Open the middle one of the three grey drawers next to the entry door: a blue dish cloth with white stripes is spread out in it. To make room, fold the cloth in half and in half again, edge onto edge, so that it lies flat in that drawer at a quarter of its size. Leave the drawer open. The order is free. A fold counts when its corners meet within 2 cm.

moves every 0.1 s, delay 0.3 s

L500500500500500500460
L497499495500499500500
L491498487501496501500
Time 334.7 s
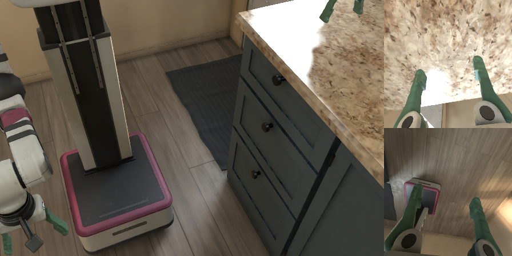C548 R417687339500600500408500461100e399632397 L605635481500600500408500461100e545573496

L485497477501494502500
L479496467501492503500
L474495462501490503500
L471494460501489503500
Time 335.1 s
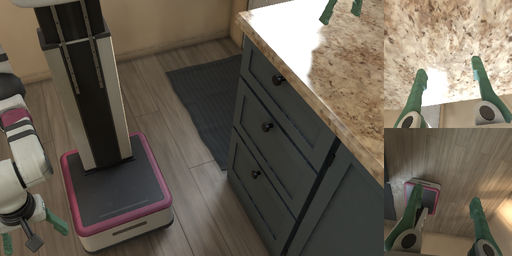C548 R418687339500600500408500461100e399632397 L602635477500600501409500458091e544571497

L468495459500488502500
L468495460500488502500
L467495462500489501500
L466496462499489501500
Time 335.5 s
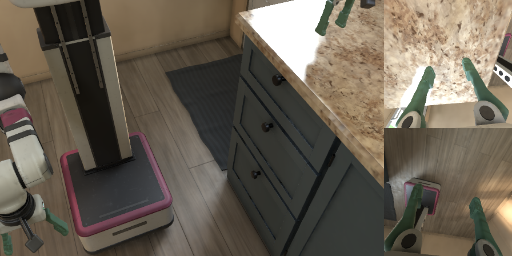C548 R417687339500600500408500461100e399632397 L591633460496600503417498444060e544567497

L465497463498488500500
L464498465497487500500
L464499467497487499500
L464502467497487499500
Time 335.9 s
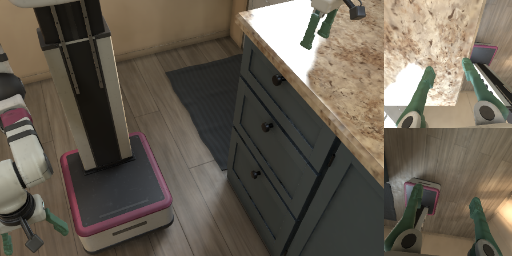C548 R418687339500600500408500461100e399632397 L576631444495600502428498431060e545568495

L463506469496487499500
L463511471494485498500
L467520475494484498500
L474528481494484498500
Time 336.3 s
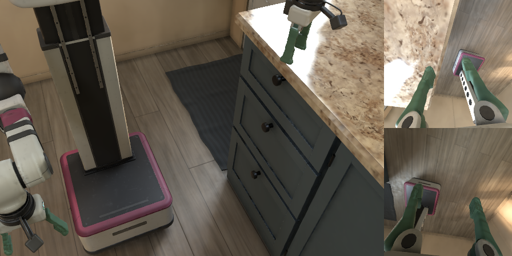C548 R417687339500600500408500461100e399632397 L559631429497600497443496418060e546577492

L483534488495484497500
L491538496497485496500
L497539502499486495500
L501540506501487495500
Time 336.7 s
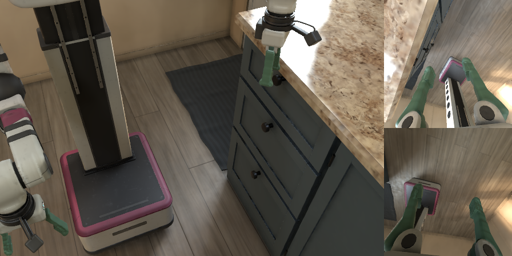C548 R417687339500600500408500461100e399632397 L546643420504599488467490406060e536609484

L505540509505488494500
L507539512508488493500
L507535513511488492500
L507531513513490492500
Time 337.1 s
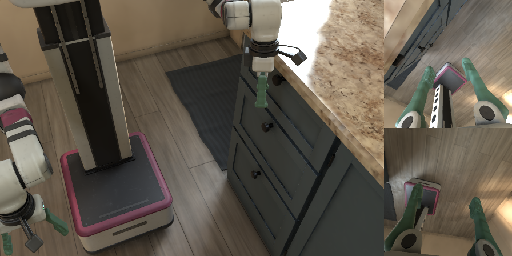C548 R417687339500600500408500461100e399632397 L546661421513599491486493401060e518629480

L506526513515491493500
L507523514515491493500
L507521514515492493500
L508520514516492493500
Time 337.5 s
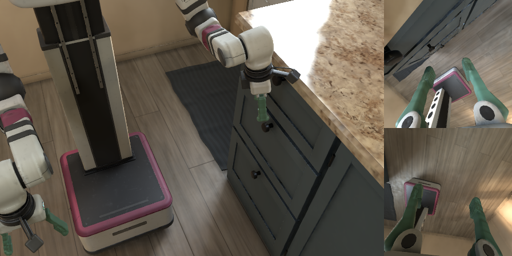C548 R417687339500600500408500461100e399632397 L548673426522597508501508400060e507636473

L508518513516492493500
L508517514515493493500
L507515514515494493500
L506513513514494493500
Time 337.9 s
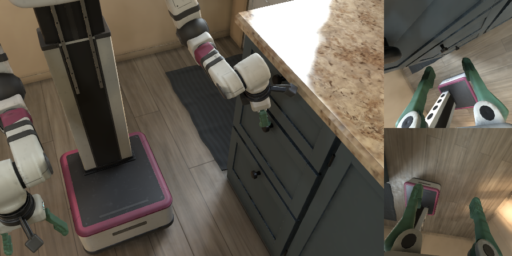C548 R417687339500600500408500461100e399632397 L551682432528590534516530406060e501638464

L505510511511495494500
L503507507507496496500
L502503504504498498500
L501501502
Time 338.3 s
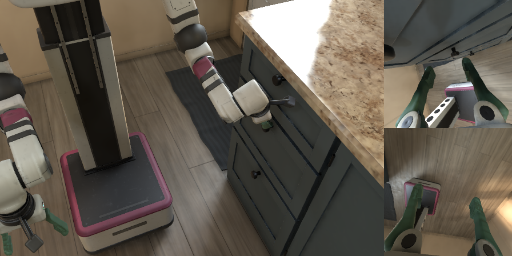C548 R417687339500600500408500461100e399632397 L554689437532577555529547417060e500637456

hold
hold
hold
R500503500 L500502500
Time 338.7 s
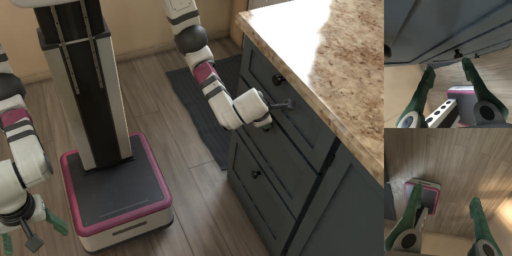C548 R418687339500600500408500461100e399632397 L554690439533573560533550420060e500636453

R500509500e500509500 L500509500e500509500
R500517500e500518500 L500518500e500518500
R500523500e500522500 L500524500e500522500
R500526500e500521500 L501526500e500521498
R500524500e500521500 L500523500e500520499
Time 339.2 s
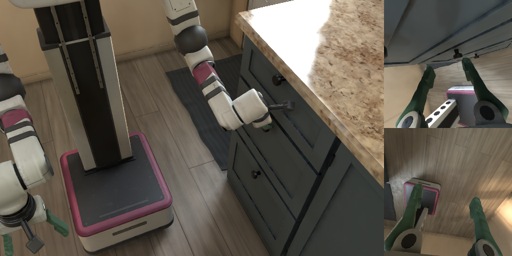C548 R417689339500600500408500461100e399633397 L554692439533573559533550420060e500638453

R500519500e500520500 L500519500e500520501
R500515500e500520500 L500515500e500520502
R500509500e500516500 L500509500e500516503
R500502500 L500502500
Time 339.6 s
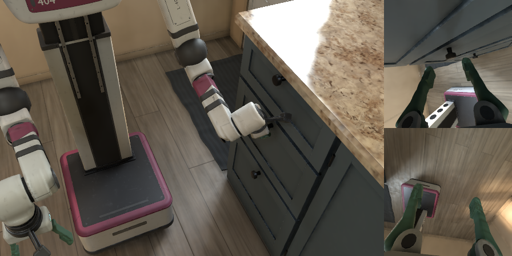C548 R418701339500600500408500461100e399645397 L554704439533573559533550420060e500649452

hold
hold
hold
L503506505
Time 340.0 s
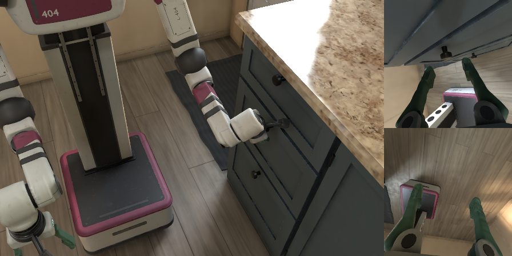C548 R418704338500600500408500461100e399649397 L554707439533573559533550420060e500654453

L507512511
L509515515
L510516515499500500485
L509514514
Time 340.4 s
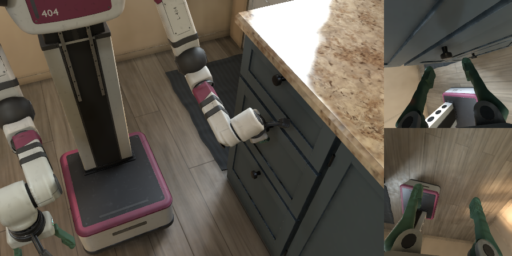C548 R417704338500600500408500461100e399649397 L555708440533573560533550420060e501653454

L507511511
L504506506
hold
hold
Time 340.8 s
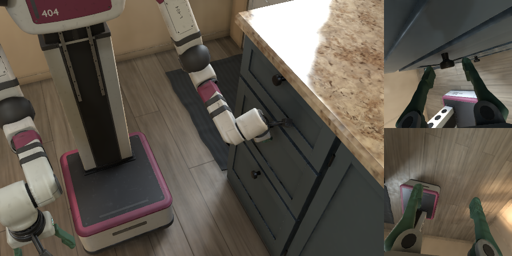C548 R418704339500600500408500461100e399649397 L559715447533574559533550420055e503653456

L499500500500500500460
L499500500500500500460
L500500500500500500460
hold
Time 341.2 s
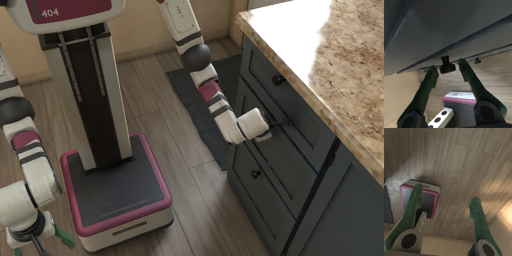C548 R417704339500600500408500461100e399649397 L560716447533574559533550420044e503653456

hold
hold
hold
hold
